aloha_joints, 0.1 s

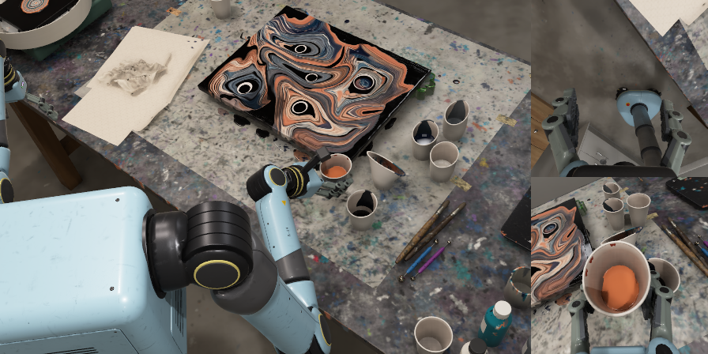R joints -8 17 114 -32 -80 -104, 409 -470 936, 41 -70 -59, -91 -39 -16, 48. L joints 53 0 62 0 -115 0, 615 241 1045, 0 0 -100, 0 -100 0, 104. Torso joints 549. Camera -434 -358 2124, 59 4 -81, -9 -99 -11
[0.932, 0.000, 1.086, -0.001, -2.006, -0.001, 1.00, -0.142, 0.289, 1.988, -0.555, -1.404, -1.819, 0.46, 0.549]

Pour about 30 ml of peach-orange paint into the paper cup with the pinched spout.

[0.932, 0.000, 1.085, -0.001, -2.006, -0.001, 1.00, -0.068, 0.305, 1.934, -0.528, -1.508, -1.696, 0.43, 0.549]
